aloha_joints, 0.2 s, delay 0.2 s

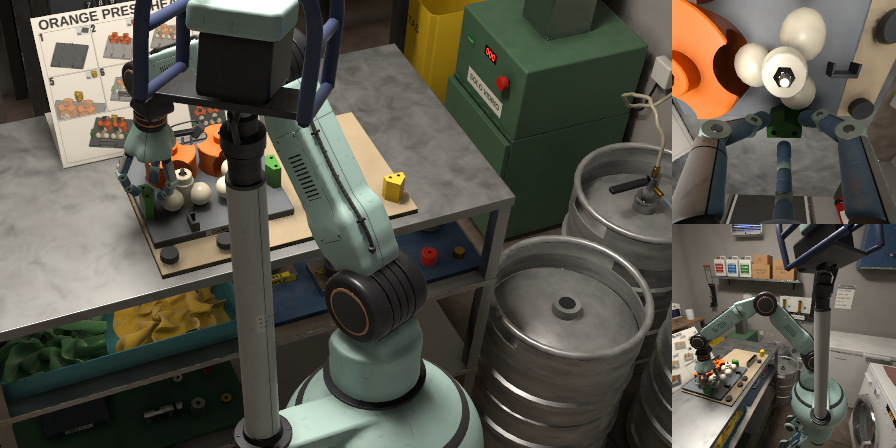R joints -22 29 91 1 51 -130, 492 219 90, 2 7 -100, -87 49 2, 38, tips 0 -26 147, 24 14 147, -23 14 146. Torso joints 279. Base. Camera -1016 544 1444, 66 -31 -69, -39 -92 4
[-0.386, 0.502, 1.581, 0.015, 0.893, -2.261, 0.27, 0.000, -0.026, 0.147, 0.024, 0.014, 0.147, -0.023, 0.014, 0.146, 0.279, 0.000, 0.000, 0.000]

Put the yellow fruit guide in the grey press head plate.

[-0.337, 0.390, 1.613, 0.013, 0.976, -2.193, 0.27, 0.000, -0.027, 0.147, 0.023, 0.014, 0.147, -0.023, 0.013, 0.146, 0.279, 0.000, 0.000, 0.000]
